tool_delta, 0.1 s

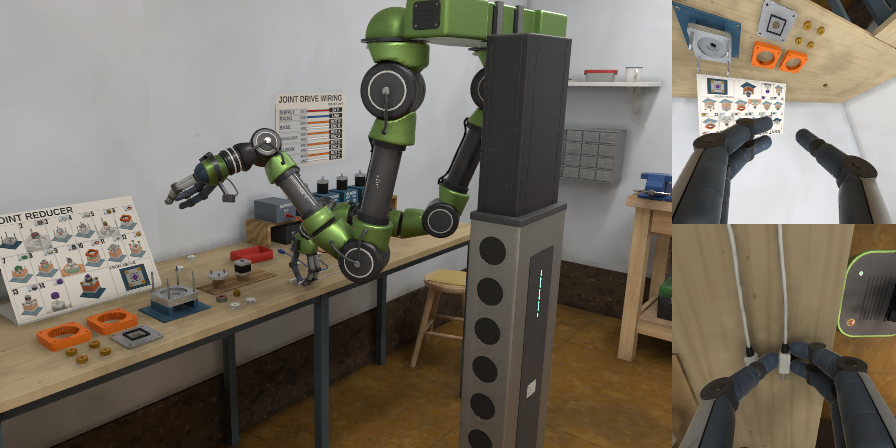R -99 606 1768, -4 100 -4, 79 1 -61, 11, tips 0 -14 146, 12 15 146, -12 13 147. L -368 273 1363, -79 60 15, -35 -24 -90, 25, tips 0 21 145, 12 -21 146, -12 -20 146. Base. Camera 1443, 0 24 97, 100 0 0

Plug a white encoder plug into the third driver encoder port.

R501502504499500500496t500500499i500496501m500500499 L500500500500500500499t500501500i500500500m500500500 B500500500
